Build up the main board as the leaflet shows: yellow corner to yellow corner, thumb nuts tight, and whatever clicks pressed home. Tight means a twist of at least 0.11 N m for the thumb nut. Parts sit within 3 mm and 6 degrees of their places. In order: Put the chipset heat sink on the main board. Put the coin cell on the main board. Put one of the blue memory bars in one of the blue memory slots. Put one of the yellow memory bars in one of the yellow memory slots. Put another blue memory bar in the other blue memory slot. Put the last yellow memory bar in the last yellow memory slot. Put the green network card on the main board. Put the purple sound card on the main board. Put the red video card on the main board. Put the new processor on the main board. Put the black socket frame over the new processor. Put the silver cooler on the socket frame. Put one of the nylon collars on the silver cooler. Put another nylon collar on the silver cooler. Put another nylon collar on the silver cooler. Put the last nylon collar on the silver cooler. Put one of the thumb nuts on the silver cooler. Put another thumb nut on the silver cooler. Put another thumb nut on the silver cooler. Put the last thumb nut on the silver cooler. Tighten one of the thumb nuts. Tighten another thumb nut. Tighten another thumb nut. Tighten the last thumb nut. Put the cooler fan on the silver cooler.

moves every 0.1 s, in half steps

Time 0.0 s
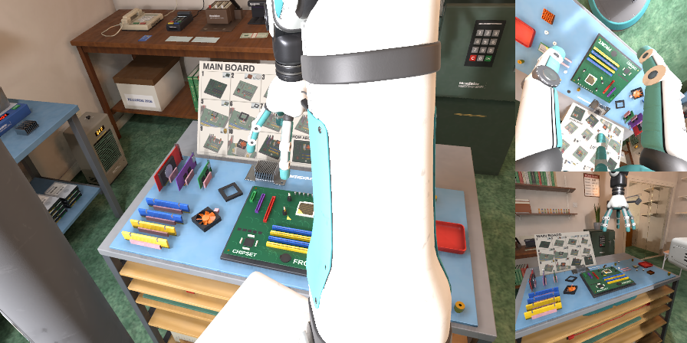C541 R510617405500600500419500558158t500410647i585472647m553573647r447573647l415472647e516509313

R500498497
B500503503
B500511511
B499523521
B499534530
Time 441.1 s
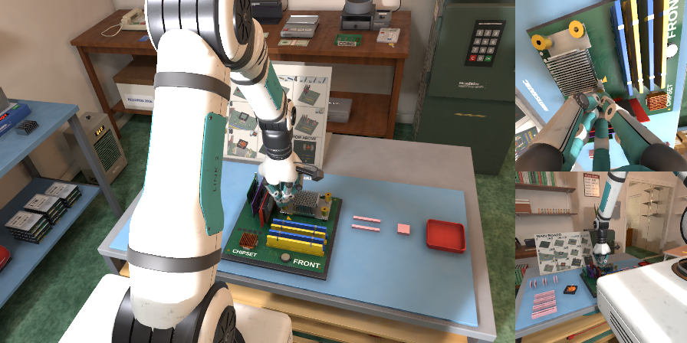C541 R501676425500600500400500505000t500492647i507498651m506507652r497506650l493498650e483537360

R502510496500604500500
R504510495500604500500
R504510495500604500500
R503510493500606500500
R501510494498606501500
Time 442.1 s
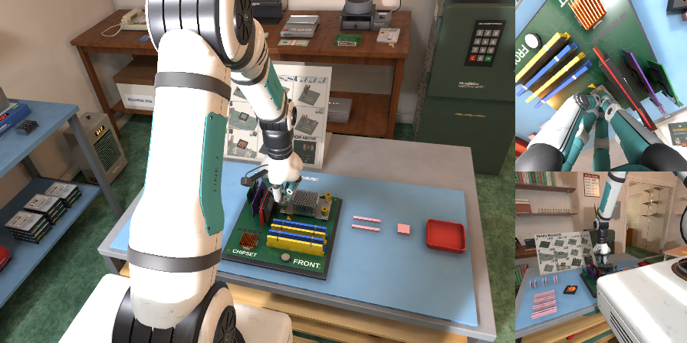C541 R501676426500600501540499592000t500492647i507498651m507507652r497506650l493498650e483537360

R501510492498606501500
R501510492498604501500
R501510492498604501500
R500510493498604501500
R500510493498604501500
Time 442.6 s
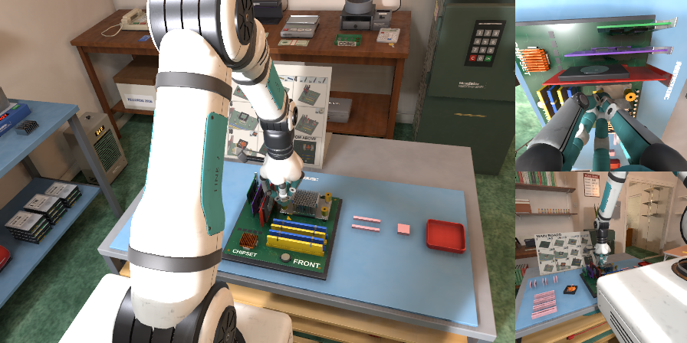C541 R501676426500600501598500518000t500492647i507498651m507507652r497506650l493498650e483537360

R500510493497604500500
R500510493497606500500
R498510494500606500500
R498510494500604500500
R498510494500604500500
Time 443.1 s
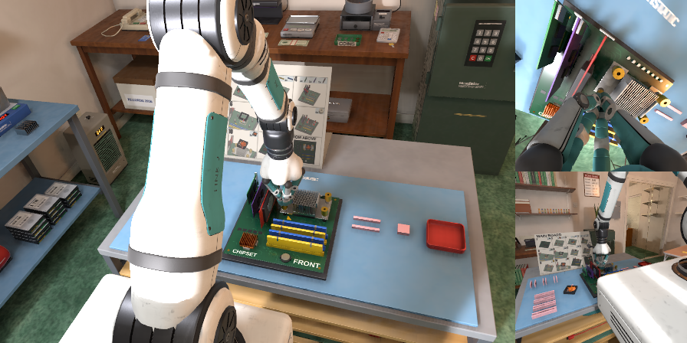C541 R501676426501600500571500429000t500492647i507498651m507507652r498506650l493498650e483537360

R498510494498604501500
R498510494500604503500
R498510494500592500500
R496510495500554500500
R498510497
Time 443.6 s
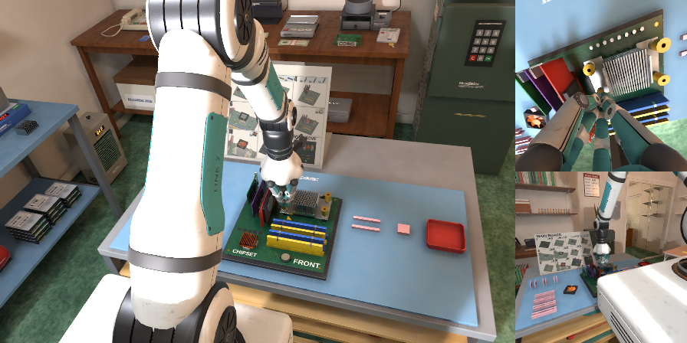C541 R501676425501600500498500400000t500492647i507498651m507507652r498506650l493498650e483537360

hold
hold
R499498496
R500486497498494501500
R499486498500456500500
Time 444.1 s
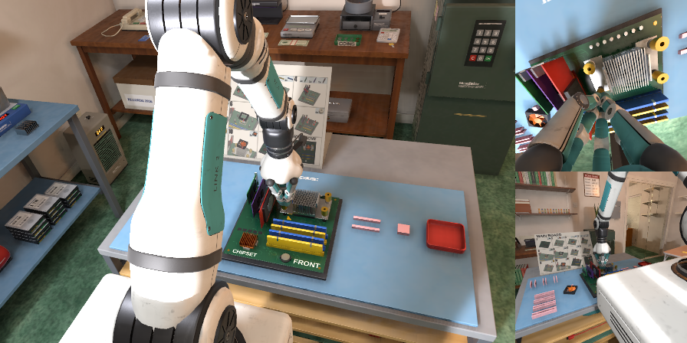C541 R501674426500600500504500400000t500492647i507498651m506507652r497506650l493498650e483537360

R502490499501416502500i460513469m474465469r523466469
R500496497500398500500t500521486i467511476m477470475r519471476l534511475
R502498499500396500500t500507493i485505488m488485487r507489491l515505488
R500498497500396500500t500496499i503499495m500501494r495505498l496499496
R502500496500394500500t500493500i509497498m504506497r495505496l492498498
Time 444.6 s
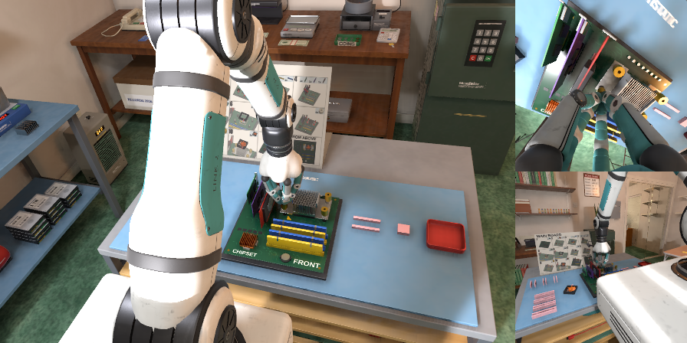C541 R501674425500600500584500445005t500489646i509497649m507509650r495507649l490496650e483536359

R500500497500394500500t500504500i497501500m496496499r501497500l505502499
R502498499500394500500t500504501i492502501m494492500r504494501l508503500
R502498499500394500500t500506500m493491499
R502498499500394500500t500506499i491503497m494492496r505493497l509503497
R500500497498394501500t500510494i481506490m487483490r511484491l520507490
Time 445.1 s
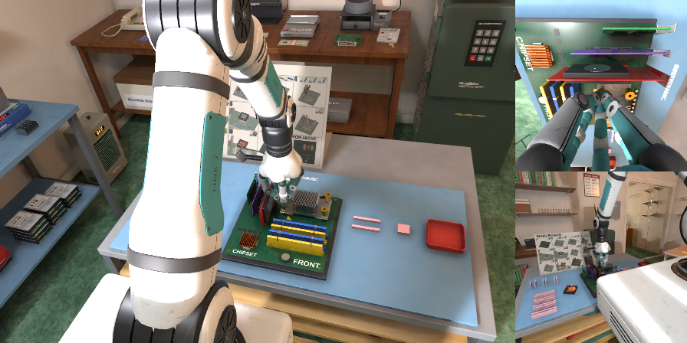C541 R501674425501600500591499542003t500490649i510496652m506508651r495506651l489496652e483536359

R502500496498396501500t500519488i467511480m479473480r519474481l533512480
R502500496501396502500t500526481i458515468m474465469r526466469l543515468
R500500497501394502500t500526481i457515466m473464467r526466467l543516466
R500500497500394500500l543516466
R502500499500394500500
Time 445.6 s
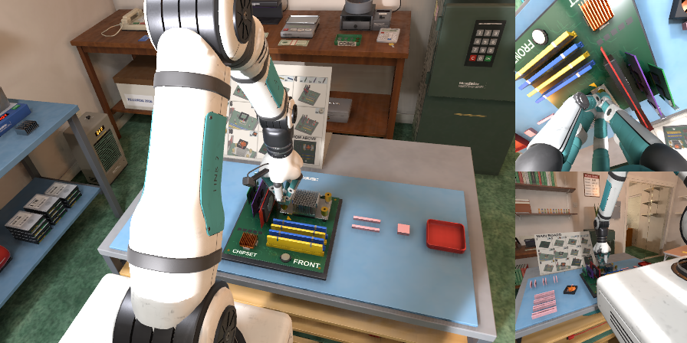C541 R501674425500600500514500599000t500492647i507497650m505507651r496504650l492496651e483536359

R502500499500394500500m474464467
R503498498500396500500
R500498497500396500500
R500500497500408500500
R500510497500446500500
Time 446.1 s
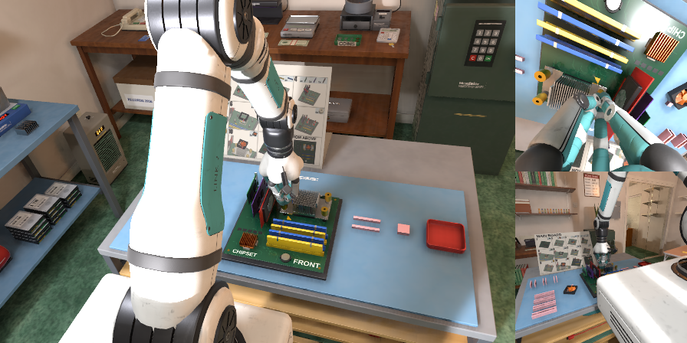C541 R501675425500600500431500572000t500492647i507498650m505507651r496504650l492496651e483536359

R503516498500496500500
R502512499500552500500
R500514497500590500500r525467468
R502514496500606500500
R502514496500608500500
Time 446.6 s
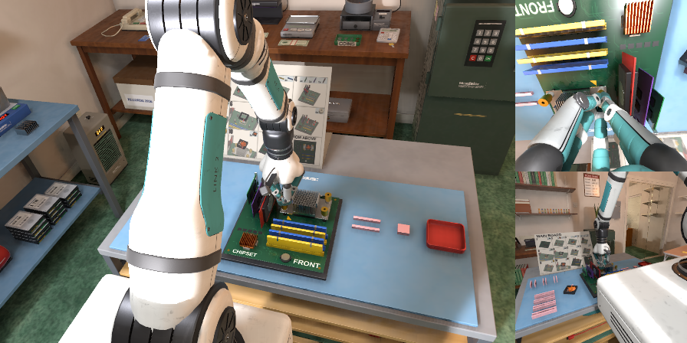C541 R501676425500600501487499599000t500492647i507497650m505506651r496504650l492496651e483537360

R502514496498608501500
R502514496498608501500
R502514496498608501500
R501514494498608501500
R501514494498608501500
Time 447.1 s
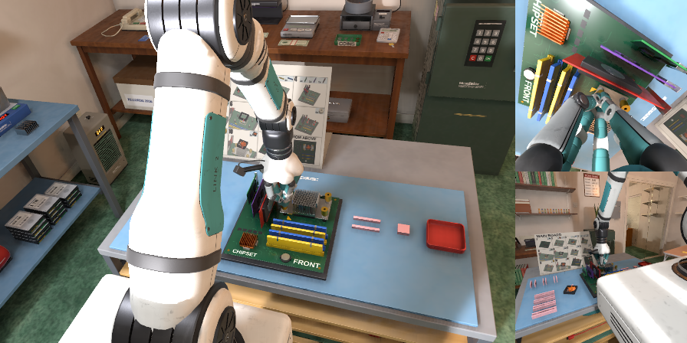C541 R501676426500600501576499565000t500492647i507497650m505506651r496504650l492495651e483537360

R504514495498608501500
R503514493498608501500
R503514493498608501500
R503514493498608501500
R503514493501608502500
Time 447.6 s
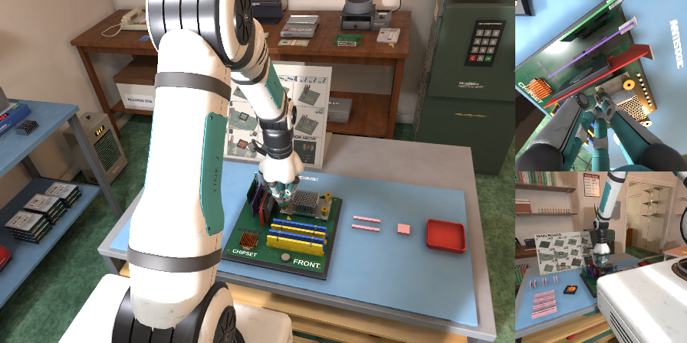C541 R501676426500600500596500471000t500492647i507497650m505506651r496503650l492495651e483537360

R500514493500608500500
R500514493498608501500
R500514493498608501500
R500514493500608500500
R500514493500608500500
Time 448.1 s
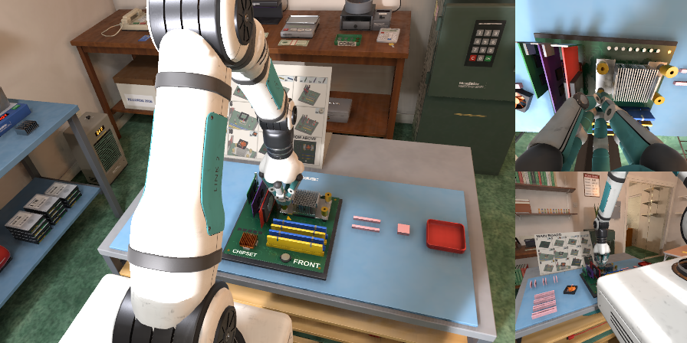C541 R501676426501600500527500404000t500492647i507497650m505506651r496504650l492495651e483537360

R500514493500588500500
R500514493500548500500
hold
hold
R499500496
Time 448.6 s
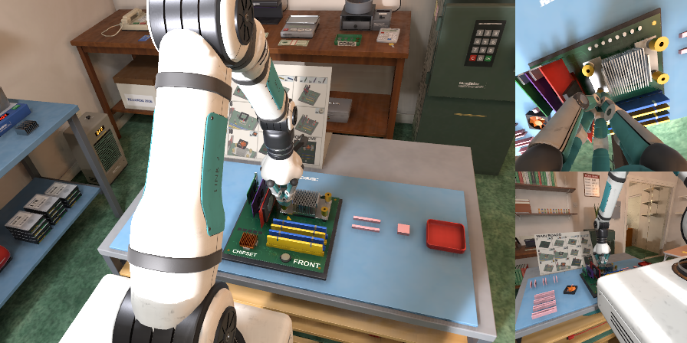C541 R501676426500600500497500400000t500492647i507497650m505506651r496504650l492495651e483537360

R499490496
R499484498
R500484497500494500500i459514468m475465468r525468469l540515469
R500490497500456500500t500517487i470510478m481473478r519476479l530512480
R502496499501418502500t500502495i491503491m494491490r505494492l511505490
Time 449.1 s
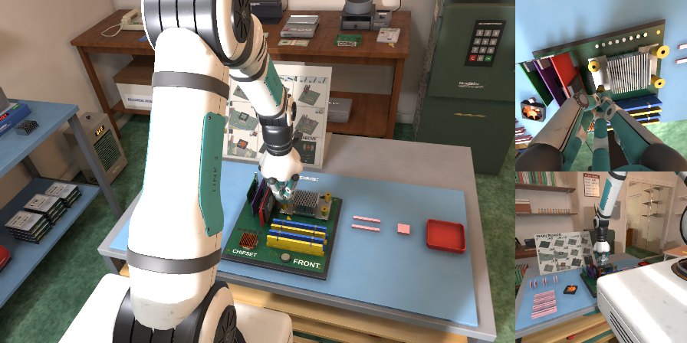C541 R501673426500600500520500402000t500492647i507497651m505507651r496504650l492496651e482536359

R502500499501400502500t500490500i509497497m504506495r495509496l493499495
R500500497500396500500i510497497m506510497r493511498l489498497
R500498497500396500500i510498499m505508499r493511500
R500498497500396500500i505499499m503504499r496506500l496500499
R502500496500416500500t500504500i493503499m496494499r504495499l507503499
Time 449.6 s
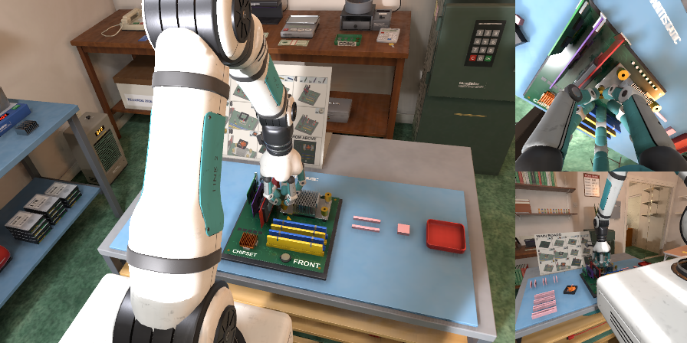C541 R501673425500600500592500460020t500483647i517494647m511515647r489515647l483494648e483536359

R500500497500458500500t500506500i493502499m496494499r504494499l507503499
Rl507502499
Rt500506499i494502499m496495499r504495499l507502499
R503500498500500500500t500506499i493502500m496495499r504495499
Ri493502501m496494500r504495500l507502501
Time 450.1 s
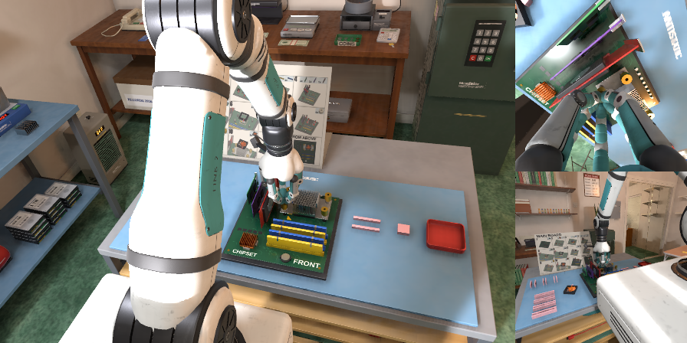C541 R501673425500600500596500470006t500489648i510497649m507509648r493509648l490497648e483536359

R500498497t500506499i492502501m495493501r505493501l508502501
Rt500505498i491503498m494492499r506492499l509503498
R500500497t500513493i479507490m489484488r511485488l519506489
R502502499t500522486i466511479m481473476r519474476l533511478
R502504499t500528480i457514467m476467465r523468465l541514467
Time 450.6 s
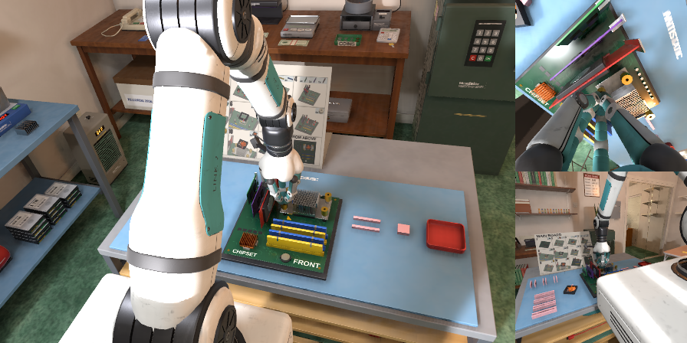C541 R501674425500600500596500470002t500490648i507497651m505507650r495507649l493497650e483536359

R502506499m477468467r522469467
R502506496r522469468
R502504496
R502504496
R500506497
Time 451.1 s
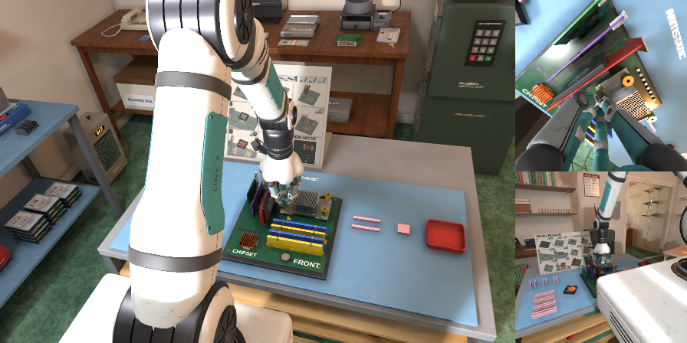C541 R501676425500600500595500470001t500491648i506498650m505507650r495507649l493497650e483537360

R500510497
R499518496
R500524493
R499530491
R499534491
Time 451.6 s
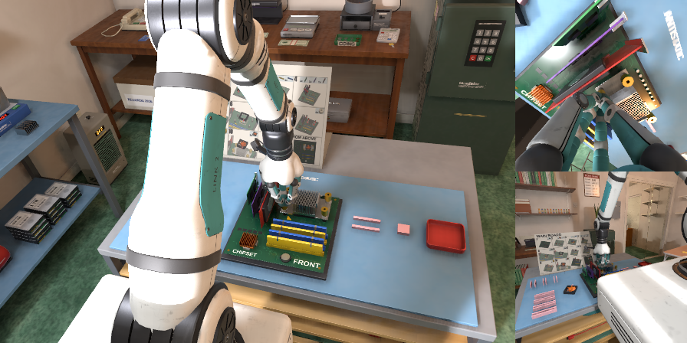C541 R501676425501600502596500470002t500491648i505499650m504508650r495507649l493498650e483537360

hold
hold
R497542490
R499546488496504501500
R499548488496522501500
R499548488494540502500
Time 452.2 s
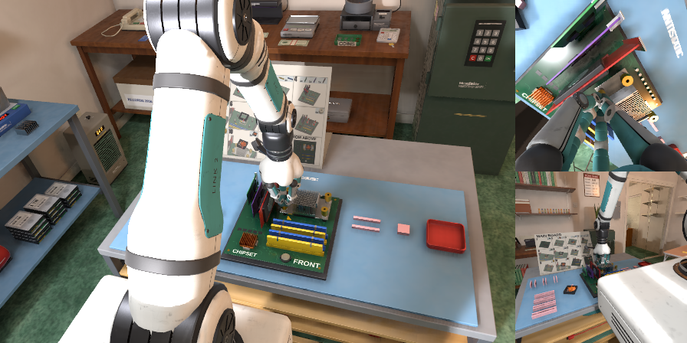C541 R501676425501600503593501464002t500491647i505499650m505508650r495507649l494498650e483537360

R499548488494548502500
R499548488494550502500
R499548488494550502500
R499548488494550502500
R499548488494550502500
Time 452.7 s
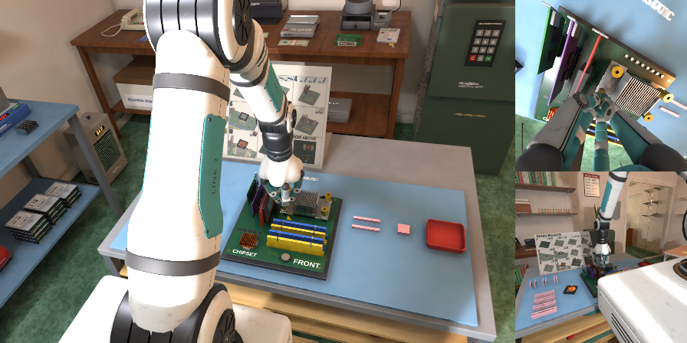C541 R501676425501600503568502427002t500491647i505499650m505508650r495507649l494498650e483537360

R499548488494550502500
R500548490492550503500
R500548490492548503500l539512468
R499548488494538502500
R500548490496524501500
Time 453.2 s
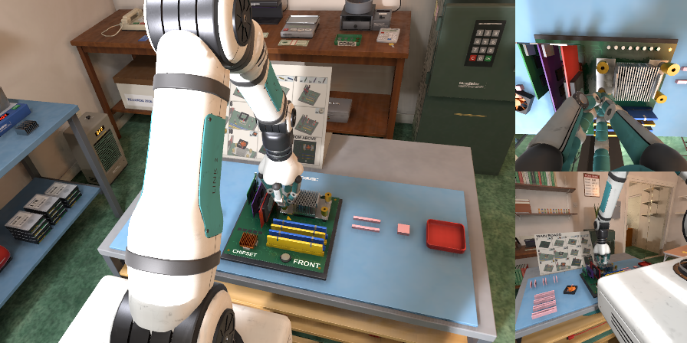C541 R501676425501600502532501405002t500491647i506498650m506507650r496508649l494499650e483537360

R500548490497518502500i459514467
R500548490497518502500
R500548490496518501500
R502502503500494500500m476469468
hold
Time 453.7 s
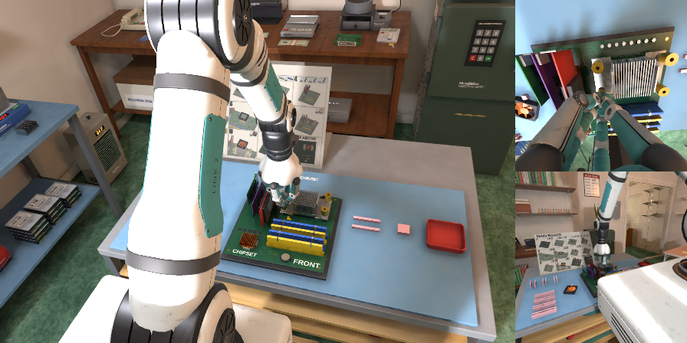C541 R501676426500600501524501403002t500491647i506498650m506507650r496508649l494498650e483537360

hold
Ri461513469m477468469r521470470l538512469
Ri460513468m477468468r521469469l539512468
R502498499t500524483i463512471m478470471r519472472l535511471
R502480499500498500500t500502496i483505488m493490490r507489488l515505487
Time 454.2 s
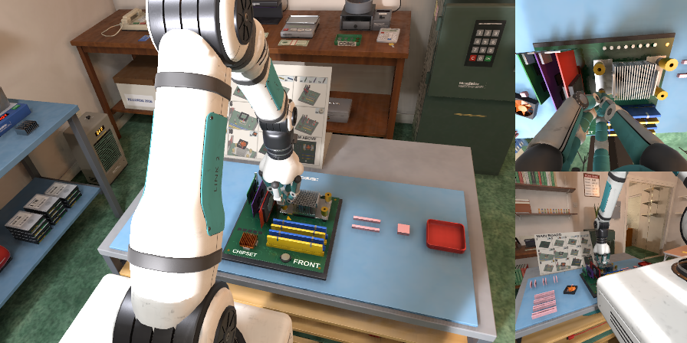C541 R501675426500600501526501403002t500491647i506498650m505508650r496508649l494498650e483537360

R488462501500488500500t500478500i511496498m510514497r488515498l485495497
R458452501500466500500t500468500i535489498m522530498r478528499l463488497
R434458501500446500500t500466501i537489498m520528499r481524500
R422474502500436500500t500480499i530491499m516521500r484521500l471491500
R424490504500430500500t500491499i517495498m507509499
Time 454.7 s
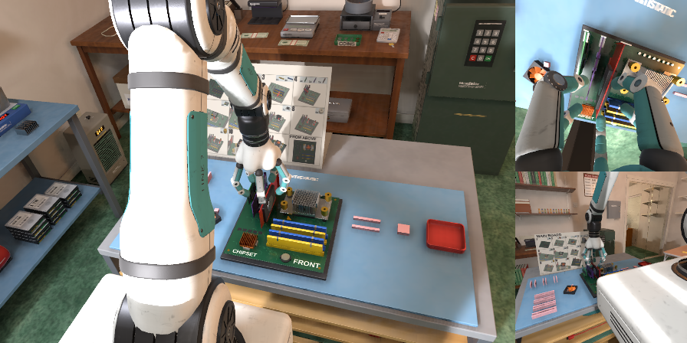C541 R486666427500600502564501423071t500455647i539487647m526536647r475534647l459487647e476532354

R428498503498428501500
R432500502498428501500
R434500501498430501500
R437502501501430502500
R436506504501428502500
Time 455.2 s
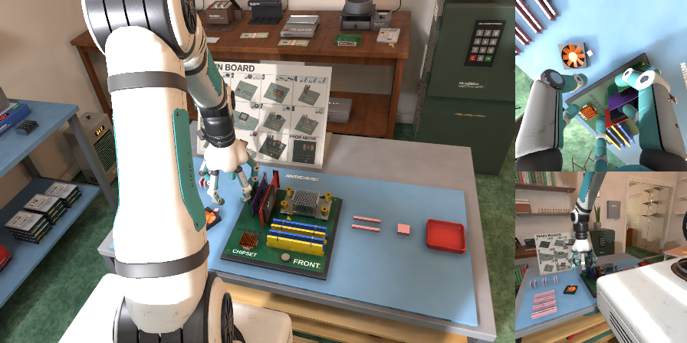C541 R468666429500600501598501481077t500453647i545486647m527538647r472538646l456486647e469532355

R436512504500428500500
R438522503500430500500
R442536502500430500500
R447548502500432500500
R456556500500438500500
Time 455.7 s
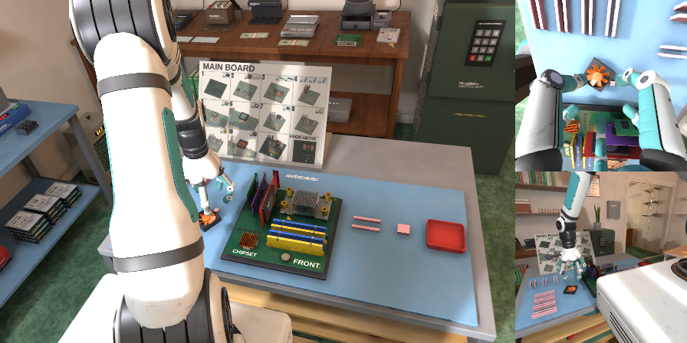C541 R451676430500600500589500546077t500453647i545486647m528538647r472538646l456486647e461537361

R473558497501448502500
R488554497501460502500
R496542498501476502500
R499528498500488500500
hold
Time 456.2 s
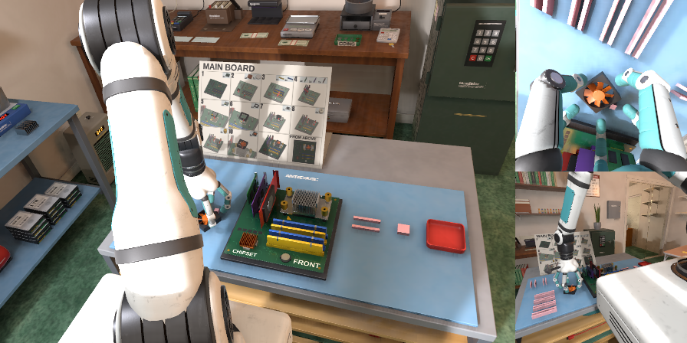C541 R448688430500600500573500568077t500453647i545486647m528538647r472538646l456486647e458544369

R500502497
hold
hold
R503502498
R503508498
R502510496
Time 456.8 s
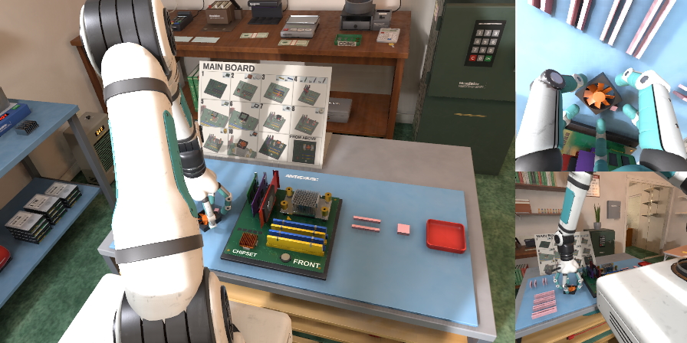C541 R448689430500600500574500568077t500453647i545486647m528538647r472538646l456486647e458545370

R502508496
R502506496
R503504498
R502502499
hold
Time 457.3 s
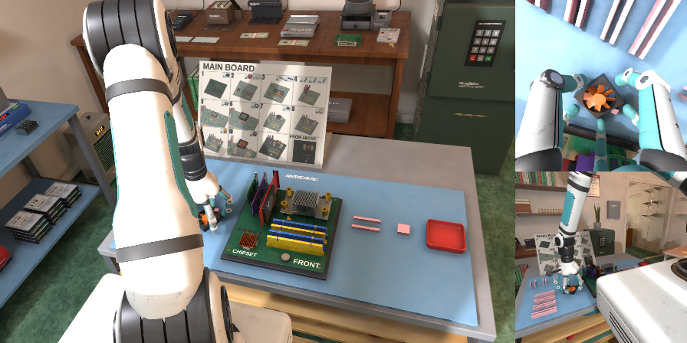C541 R449691430500600500574500568077t500453647i545486647m528538647r472538646l456486647e458546371

R500498497
Rt500502500i498500500m499499500r501499500l502501500
Rt500501500i499500500
Rt500505499i494502499m496495499r504495499l507502499
Rt500501500i499500500m499499500r501499500l502500500
Rt500501500i499500500m499499500l502500500
Rt500504499i495502499m497495499r503496499l506502498
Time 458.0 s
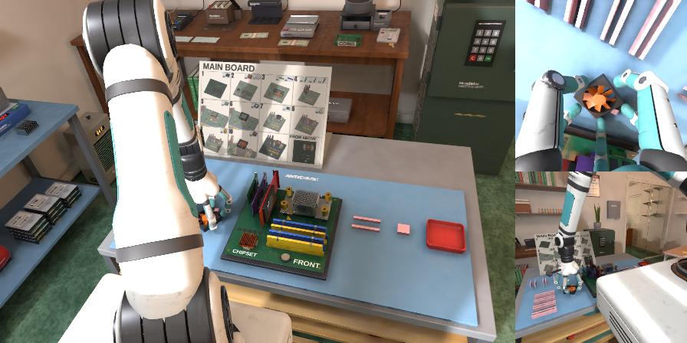C541 R449691430500600500574500568071t500456646i542486646m525535646r474535646l460487647e458546371

Rt500501500i499500500m499499500r501499500l502501500
Rt500504500i496501500m498497500r503497500l504502500
Rt500503501i497501501m498497501r502497501l503501501
Rt500504500l504501500
Rt500499500i496501500m497496500r502497500l505501500
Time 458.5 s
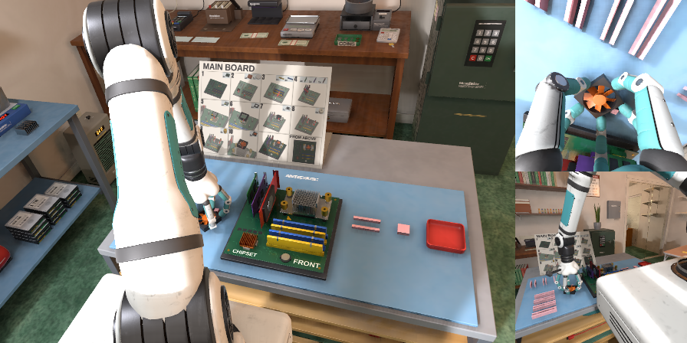C541 R449691430500600500574500568063t500460647i537488647m523531647r477532647l464489647e458546371

Rt500499500i495502500m500500499r499500500l500499500
Ri495502500
Rt500504499i496501499m497496498r503496499l505502498
Rt500508498i492503497m494491497r506492497l510503497
Rt500511497i488504495m491487496r509488495l515505495
hold
R500496497t500509497m493489496r506490496
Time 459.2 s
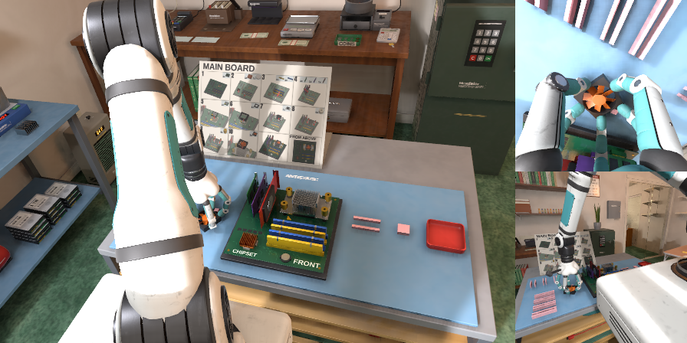C541 R449691430500600500574500568059t500461647i534489646m521530646r479530646l465489646e458546371

R502482499r505490497
R504464499501498502500
R510440497501494502500
R519422499500492500500
R536416499500488500500
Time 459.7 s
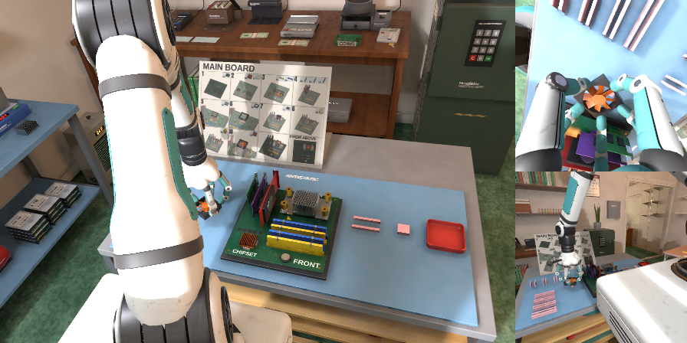C541 R452677430500600500570500571059t500461646i534489646m521530646r479530646l465489646e460539364

R555420497500484500500
R576434496500482500500
R589450497499482498500
R594464496499480498500m495488496r504490497l514503496
R594476496500478500500
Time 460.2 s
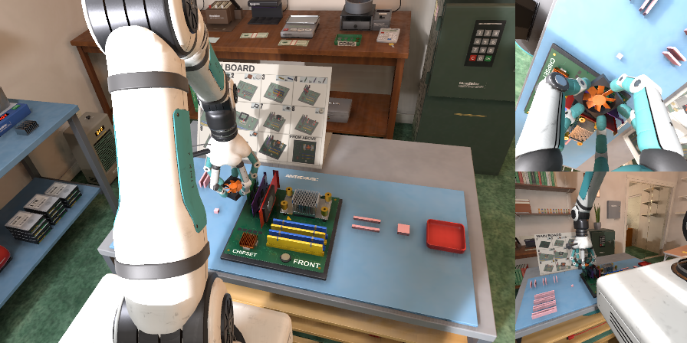C541 R474662430500600500556500583059t500461646i534489646m521530646r479530646l465489647e469531354

R596488497500478500500
R602496498499480498500
R604498496499480498500
R602498495500480500500
R602504495502482499500
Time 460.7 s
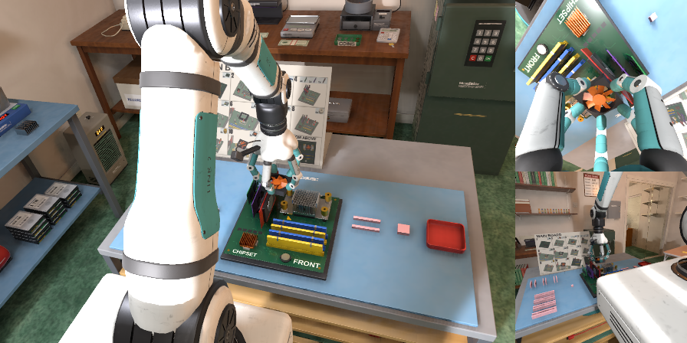C541 R501662429499600500539501592059t500461646i534489646m521530646r479530646l465488647e480532354

R596512497500484497500
R576526496499488498500
R553536498502492499500
R526534498502496499500i489503496r503490497l514503495
R508524497
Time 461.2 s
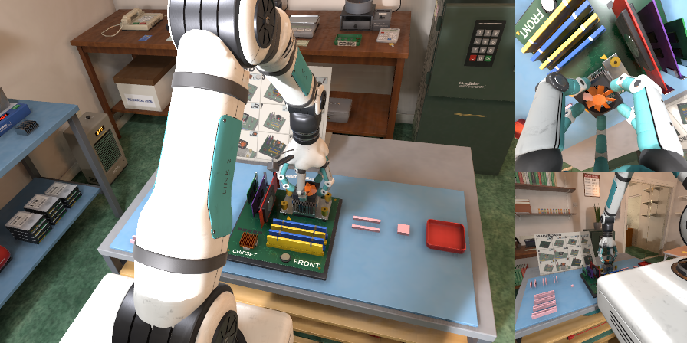C541 R516670429499600500531500595059t500461646i534489646m521530646r479529646l465488647e489537359

R500512497
hold
R499498498500498500500
hold
Rm496488496r502490497
Rt500512496i486504495m495486495r504488496l516504494
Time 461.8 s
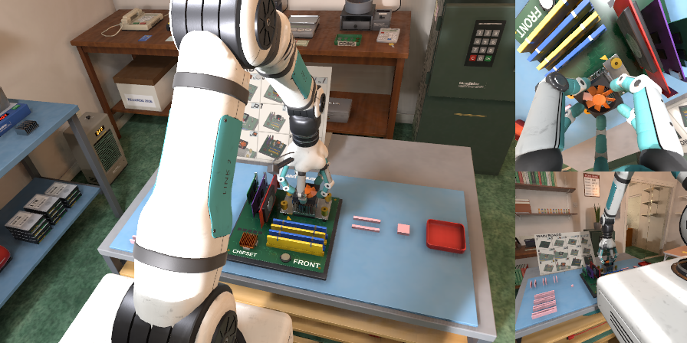C541 R516671429500600500530500595059t500460646i534489646m521530646r479529646l465488647e489538360

R500500500499500498500t500514495i483504493m493483493r506485494l519505492
R498502501499498498500l520505492
R498504501m493483493
R500504497
R500506497
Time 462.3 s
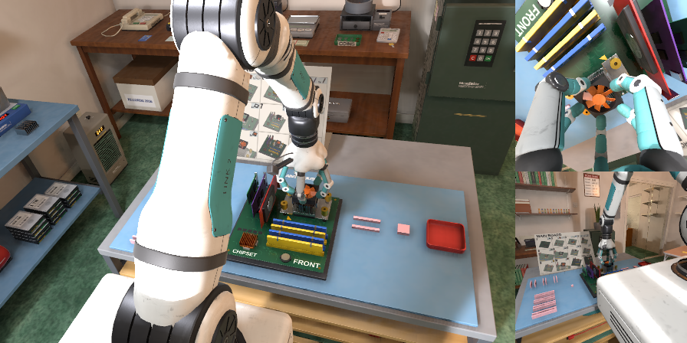C541 R516672429500600499529501596058t500460646i534488646m521529646r479529646l466488647e489539361

R500506497
R500506497
R500506497
R500504497
R500504497
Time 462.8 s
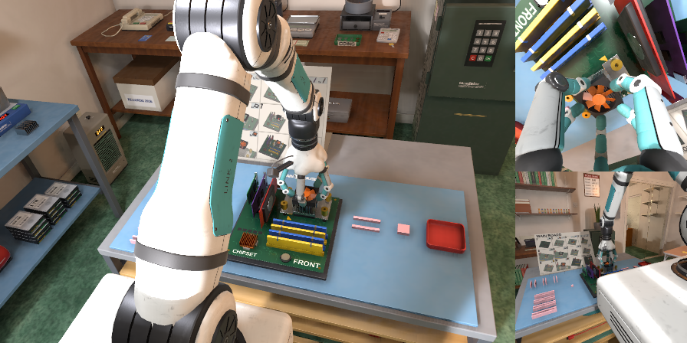C541 R516674429500600499529501596058t500460646i534488646m521529646r479529646l466488647e489540362

Rm494483493r504486495
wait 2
R501498494t500507498i491502497m497491497r502493498l510503496
R501496494t500501500i499500500m500500501r501500500l501500500
Rt500499500i501500500m500501500r500501500l499500500
Rr499500500
Rt500499500i500499500m501500500r499500500l499499500
R500498497t500499500i500499500m501500500r499500500
R500494497t500497500i502498500m502501500r498501500l498498500
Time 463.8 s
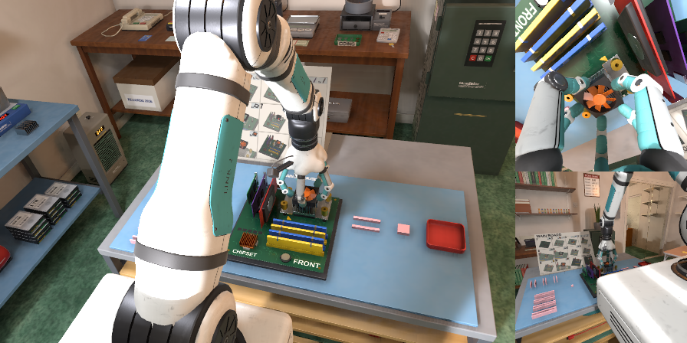C541 R516674429500600499529501596062t500459647i536488647m522532646r479531646l463488647e489540361

R502482499t500498499m502500499r497501499
R503466498t500500499i501499499m501499499r498500499l499500500
R500440493t500498500i505499500m503504500r497504500l495499500
R495420484t500494501i508498500m505507501r495507501l491498500
R491416457t500490501i511497501m507510501r493510501l489497500
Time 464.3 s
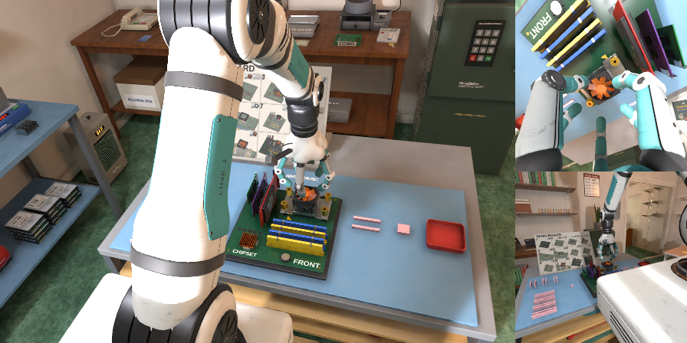C541 R516662428501600499529500596071t500455646i541486646m525534646r475535646l459486647e487534355

R488420432t500488500i512497500m507511500r493510500l488497499
R485432415501500502500t500488500i512497500m507511500r493510500l488497499
R483444406t500488500i512496500m508511500r493510500l488496500
R483452406t500493500i509497500
R485456412
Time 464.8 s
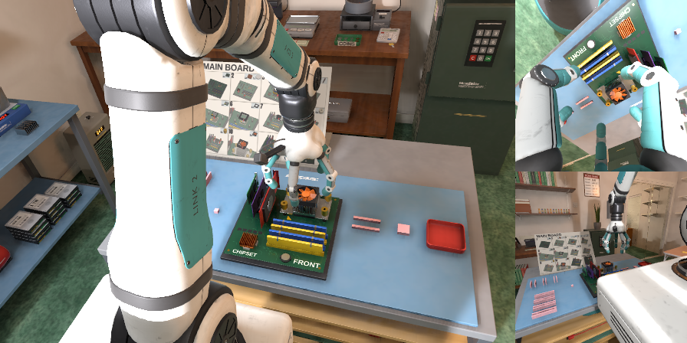C541 R511644406500600501529499596106t500438647i558481647m536549647r465549646l442481647e478521330

R488466425
R488474439r499501500
R491482457
R496486474
R498492487
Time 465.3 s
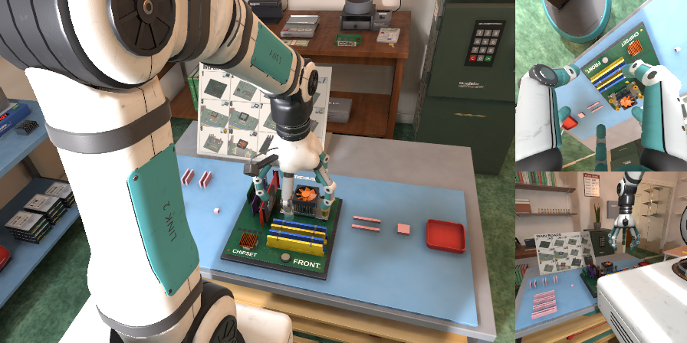C541 R508638391500600500529500596109t500437647i560480647m537551647r463550646l440480647e472518315

hold
hold
hold
hold
hold
